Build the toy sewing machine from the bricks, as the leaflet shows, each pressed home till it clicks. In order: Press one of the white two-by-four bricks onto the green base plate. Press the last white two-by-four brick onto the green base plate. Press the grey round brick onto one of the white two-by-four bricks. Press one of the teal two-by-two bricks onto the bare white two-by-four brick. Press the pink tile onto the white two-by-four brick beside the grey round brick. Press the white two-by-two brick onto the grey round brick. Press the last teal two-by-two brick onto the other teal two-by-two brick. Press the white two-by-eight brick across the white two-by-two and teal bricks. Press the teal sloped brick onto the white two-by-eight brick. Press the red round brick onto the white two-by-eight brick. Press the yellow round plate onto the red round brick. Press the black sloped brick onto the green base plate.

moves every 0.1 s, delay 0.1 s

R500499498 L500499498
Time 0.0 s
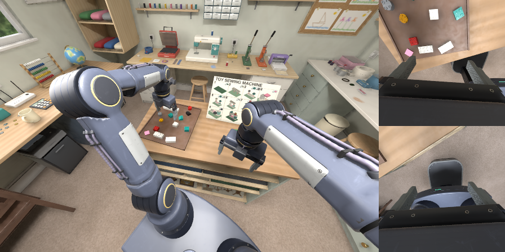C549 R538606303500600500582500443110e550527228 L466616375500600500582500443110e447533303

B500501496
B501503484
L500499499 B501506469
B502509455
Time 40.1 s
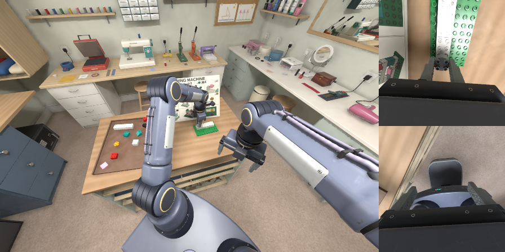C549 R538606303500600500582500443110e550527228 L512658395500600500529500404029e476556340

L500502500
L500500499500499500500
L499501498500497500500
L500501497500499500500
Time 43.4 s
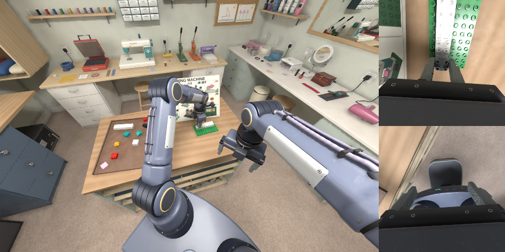C549 R538606303500600500582500443110e550527228 L512660395500600500529500404029e477557341

hold
L500503497
L500500497500500500515
L500499497
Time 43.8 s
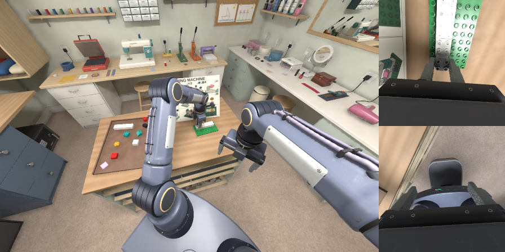C549 R538606303500600500582500443110e550527228 L512660395500600500529500404029e477557341

hold
hold
hold
hold
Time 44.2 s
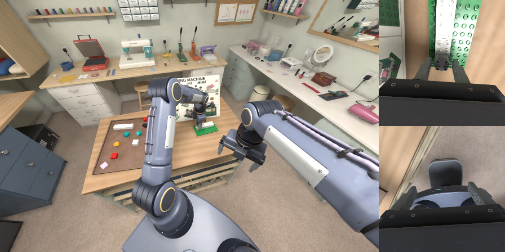C549 R538606303500600500582500443110e550527228 L512660395500600500529500404044e476557341

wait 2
L499489499
L496479498500500500504
L483474492
L468477485500499500500
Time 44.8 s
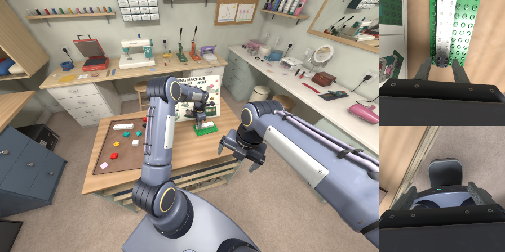C549 R538606303500600500582500443110e550527228 L512656395500600500529500404044e475555339

L456484481500497500500
L452493478500497500497
L451499477500496500500
L451501478499496501500
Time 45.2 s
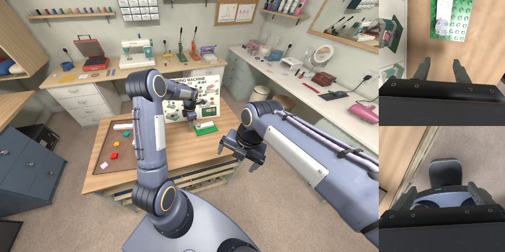C549 R538606303500600500582500443110e550527228 L495649387500600500532500405048e464546330

L448501477499496501507
L448501477500496500500
L450501478500496500500
L450501477500496500500
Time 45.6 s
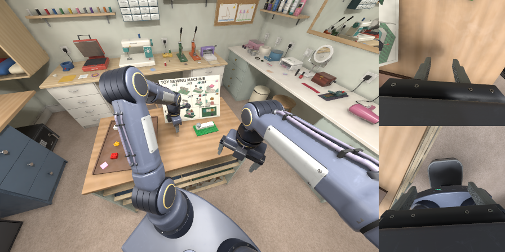C549 R538606303500600500582500443110e550527228 L473650378500600500538500407045e454541321

L450501476500496500500
L451501477500496501500
L453501478500496501500
L457501480500497500500
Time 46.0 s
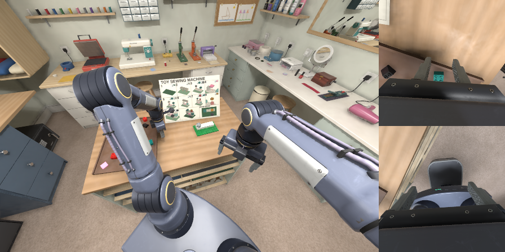C549 R538606303500600500582500443110e550527228 L451651369500600500543500410045e447537313

L467504484500498500500
L477507488
L488508493
L495507496
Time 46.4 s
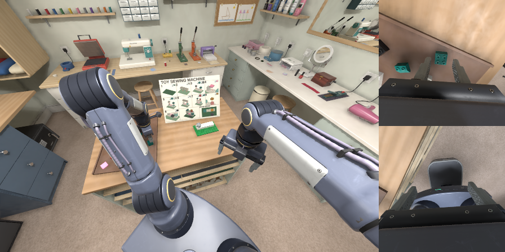C549 R538606303500600500582500443110e550527228 L436653362500600500546500411045e444537310

hold
L500500499
hold
hold
hold
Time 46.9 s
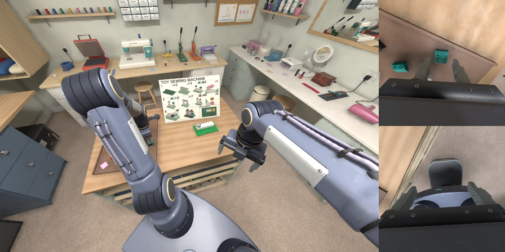C549 R539606303500600500582500443110e550527228 L435655362500600500546500411045e443537311

hold
L500506499500501500500
L500512499500502500500
L500516499
L499515498
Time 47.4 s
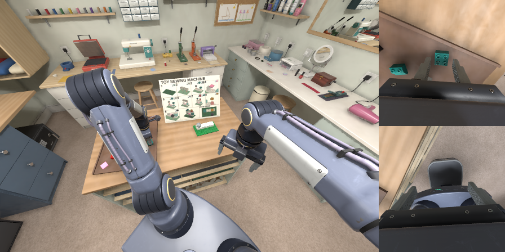C549 R538606303500600500582500443110e550527228 L435659362500600500545500410045e443539313

L499512498
L500507498
L500504498
L500501499
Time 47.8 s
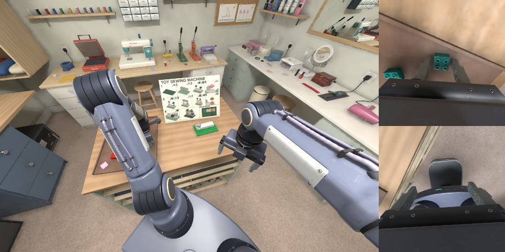C549 R539606303500600500582500443110e550527228 L434664361500600500545500410045e443541317

hold
L501498499500500500460
L500498499500500500460
L500499499500500500460
hold
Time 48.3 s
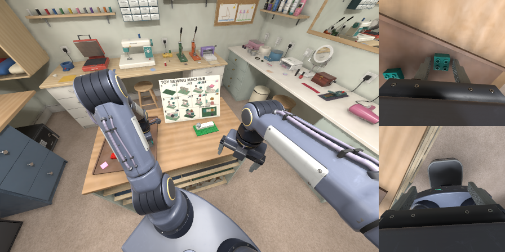C549 R539606303500600500582500443110e550527228 L434664361500600500545500410045e443541317

L501499499500500500463
L500499499
hold
hold
hold
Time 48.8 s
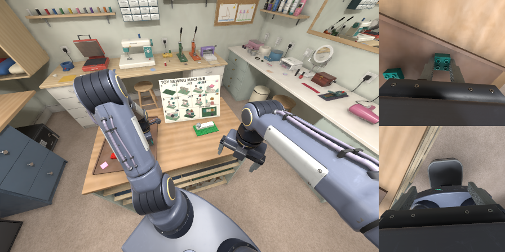C549 R539606303500600500582500443110e550527228 L434664362500600499545499410030e443541318

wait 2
L501490499
L501480499
L501472499
L501470499
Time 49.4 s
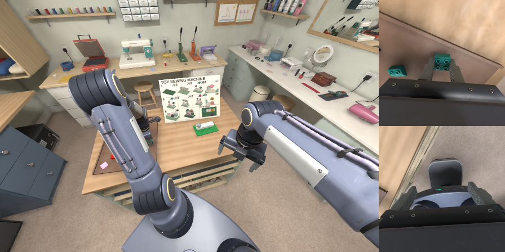C549 R539606303500600500582500443110e550527228 L435659362500600500545500410030e443539314

L501479499
hold
hold
hold
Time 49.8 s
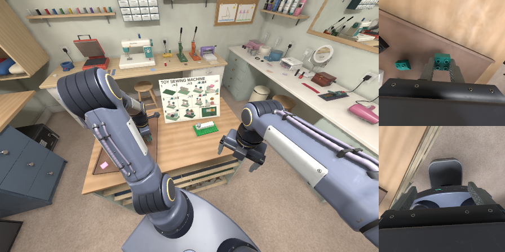C549 R538606303500600500582500443110e550527228 L435652362500600499545499410030e444536309

L509498503
L519496508501501500500
L531495515
L541494520500502500500
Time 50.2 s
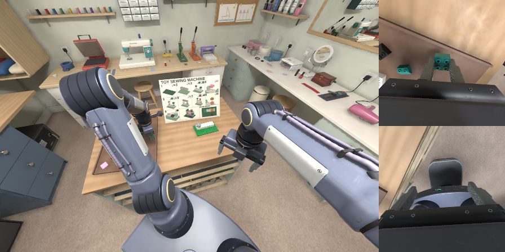C549 R539606303500600500582500443110e550527228 L440651364500600500544500410030e444536309

L546494523
L546494523500502500500
L547494524500502500500
L547494524501502500500
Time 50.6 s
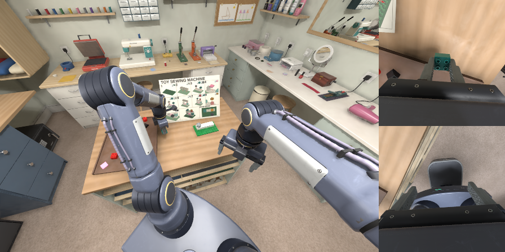C549 R538606303500600500582500443110e550527228 L460649375500600499541500409030e449538316

L546495523501502500500
L546496522500503499500
L547496521500503499500
L549497521501502500500
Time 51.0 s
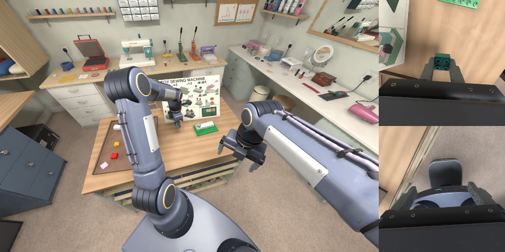C549 R538606303500600500582500443110e550527228 L480648385500600499538499407030e456542325

L550498520501502500500
L550500519500503500500
L551501518500503500500
L552502516
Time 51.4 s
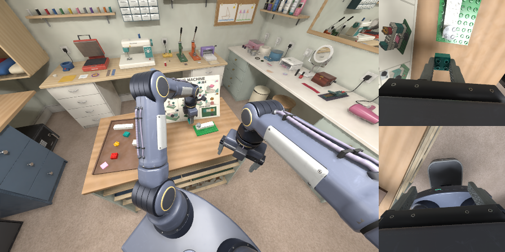C549 R538606303500600500582500443110e550527228 L501647394500600499534499406030e467549334

L550504513501502499500
L549506511501502499500
L543508509501502500500
L537509506
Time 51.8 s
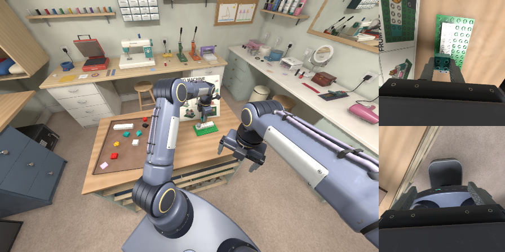C549 R538606303500600500582500443110e550527228 L523650400500600499532500405030e480558341

L528509504500501500500
L519508502
L511508501
L507507500
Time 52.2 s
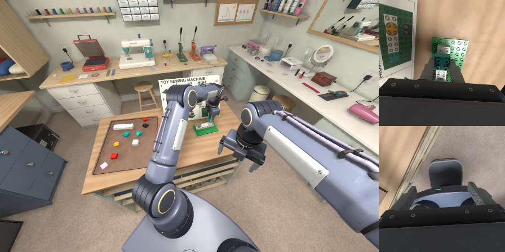C549 R538606303500600500582500443110e550527228 L534654402500600499531499405030e490565344

L503505500
L501503499
L500502499
L500502499
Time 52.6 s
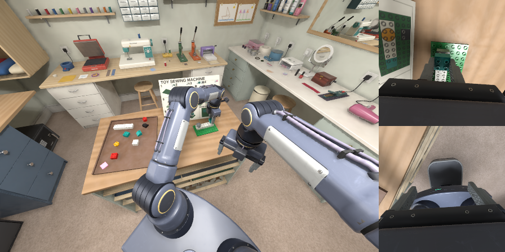C549 R538606303500600500582500443110e550527228 L535656403500600499531500405030e491567345

hold
hold
hold
L500502497
L499504497
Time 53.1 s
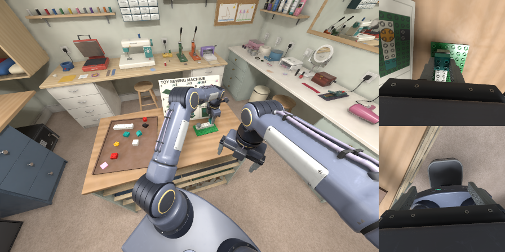C549 R538606303500600500582500443110e550527228 L535657403500600500531500405030e491568345

L499504498500499500500
L499503500500498500500
L499501499500501500500
L498500498501504500500
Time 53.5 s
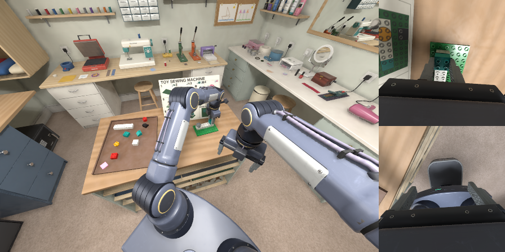C549 R538606303500600500582500443110e550527228 L535659402500600499532499405030e491568345

L499500497501501500500
L501500498500497500500
L502501499500499500500
L501501500500503500500
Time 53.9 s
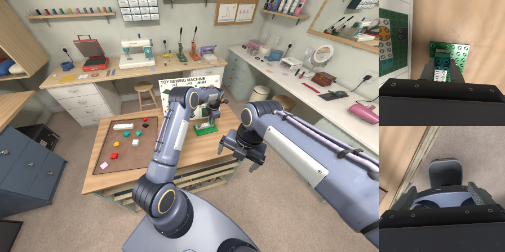C549 R538606303500600500582500443110e550527228 L535659402500600500532500405030e491568345

L500503500500502500500
L500505500500499500500
L499507499
L499510499
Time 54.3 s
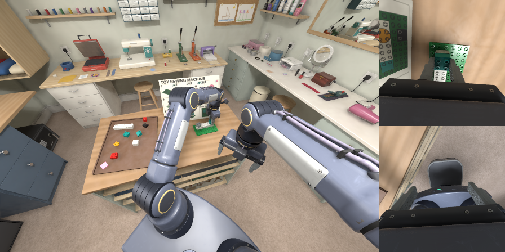C549 R538606303500600500582500443110e550527228 L535659403500600500530500405030e491568346

hold
hold
L499503499
L499499499500499500515
L499498499
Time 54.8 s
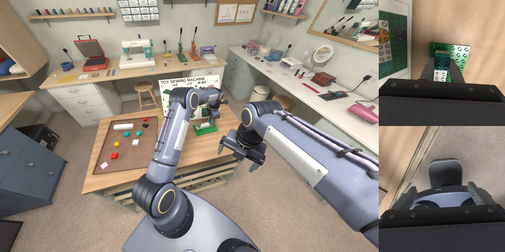C549 R538606303500600500582500443110e550527228 L535660403500600500530500405030e491569346

hold
hold
hold
hold
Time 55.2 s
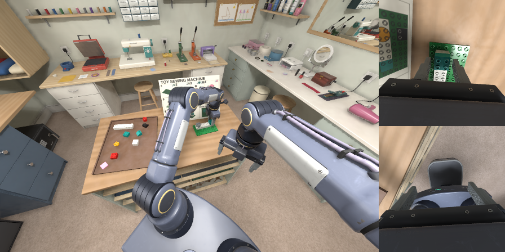C549 R538606303500600500582500443110e550527228 L535660402500600500531500405045e491568346

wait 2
L500489499
L497479497
L485474491500499500500
L471477484500498500500
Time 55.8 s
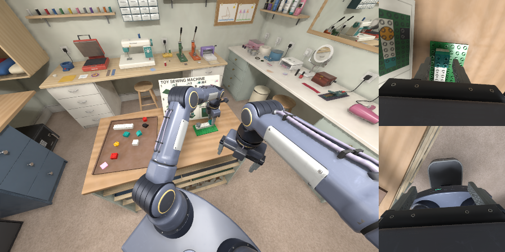C549 R538606303500600500582500443110e550527227 L534656402500600500531500405045e490566344

L459485479500497500500
L453492476500496500500
L451498474500495501500
L452501474500495501500
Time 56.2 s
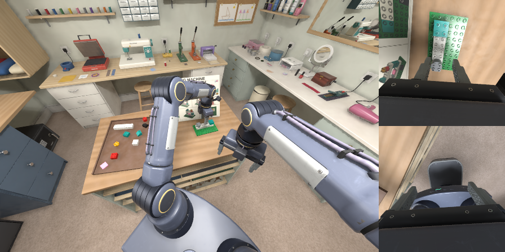C549 R538606303500600500582500443110e550527228 L518649394500600500535500406045e478553337

L452501474499495500500
L450500474499495500500
L451499475500495500500
L449500474500495500500
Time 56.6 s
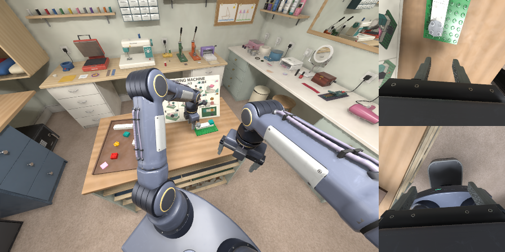C549 R538606303500600500582500443110e550527228 L497650384500600500542500409045e465544329

L451501475500494500500
L451501475500494501500
L452501475499494501500
L452501475499494500500
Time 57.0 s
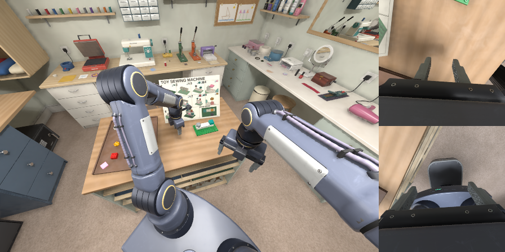C549 R538606303500600500582500443110e550527228 L476650373500600500550500413045e454539319

L453501475500494500500
L455500475500494500500
L454500475500494501500
L453501475500494501500
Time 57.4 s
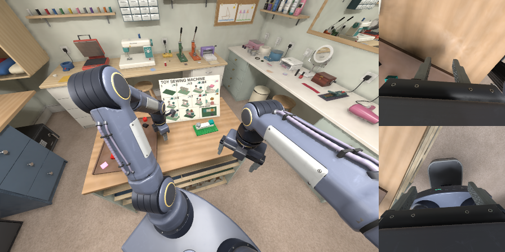C549 R538606303500600500582500443110e550527228 L455651363501600500557500418045e448535309

L453501474500494500500
L452500474500494500500
L452499474500494501500
L452499475500494501500
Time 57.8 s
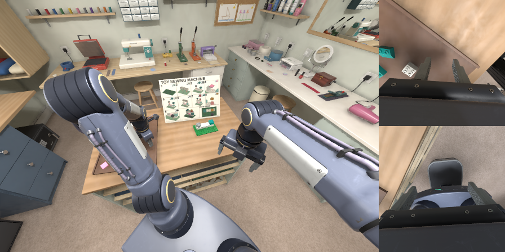C549 R538606303500600500582500443110e550527228 L435652352500600500564500423045e444534302

L453498477500494500500
L453498477500495500500
L452499476500495501500
L451501475500495501500
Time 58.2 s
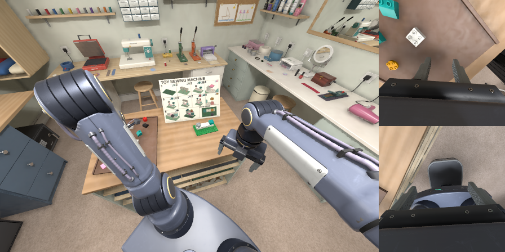C549 R538606303500600500582500443110e550527228 L414651342500600500571500429045e443533300

L451501475500495500500
L453502476500495500500
L456503478500496501500
L459505478500496501500
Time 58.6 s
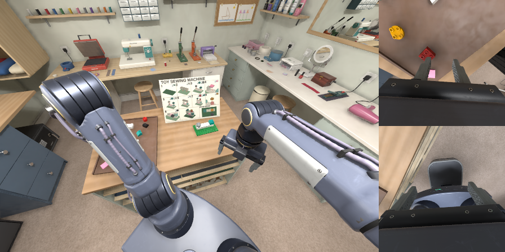C549 R538606303500600500582500443110e550527228 L393652332501600500576500435045e439536305

L469507483
L480508488500499500500
L490507493
L496506497
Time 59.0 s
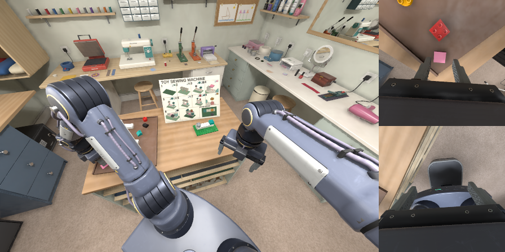C549 R539606303500600500582500443110e551527228 L379655325500600500578500438045e433542310

hold
hold
hold
hold
hold
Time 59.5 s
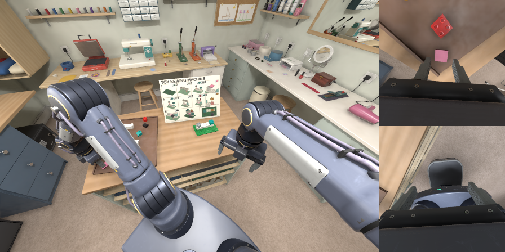C549 R539606303500600500582500443110e550527228 L378657324500600500578500438045e431543311

L501500500
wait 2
L501499499
hold
L500500499
L500505499
L500512500
L500516500500501500500
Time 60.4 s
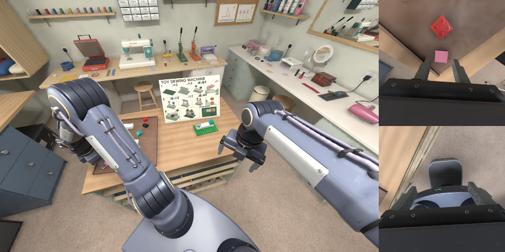C549 R539606303500600500582500443110e550527228 L378658325500600500578500438045e431543312

L499515499
L500512499
L500508499
L501503499
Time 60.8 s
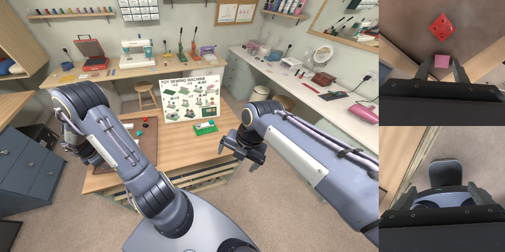C549 R539606303500600500582500443110e550527228 L378665325500600500578500437045e428547315

hold
hold
L500499499500500500460
L500499499500500500460
L500499499500500500460
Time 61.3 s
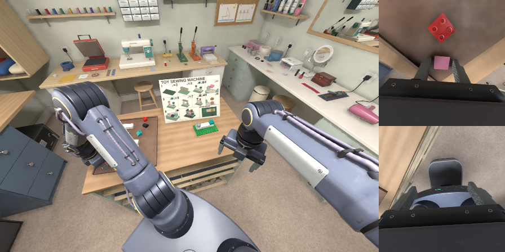C549 R539606303500600500582500443110e550527228 L378666325500600500578500437045e427547315

hold
L501499499500500500463
hold
hold
hold
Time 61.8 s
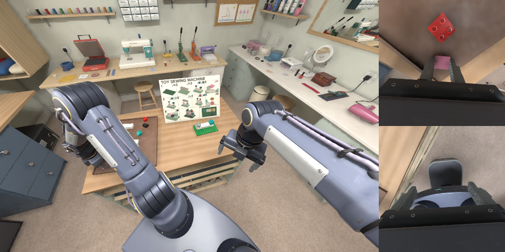C549 R539606303500600500582500443110e550527228 L378666325500600500578500437031e427547315

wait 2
L501491499
L501481499
L501472498
L500469498
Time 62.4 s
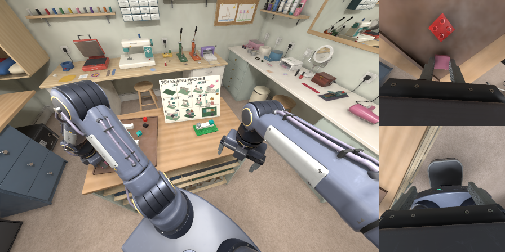C549 R539606303500600500582500443110e551527228 L378662325500600500578500437031e429545313

L500478499
hold
hold
L500500499
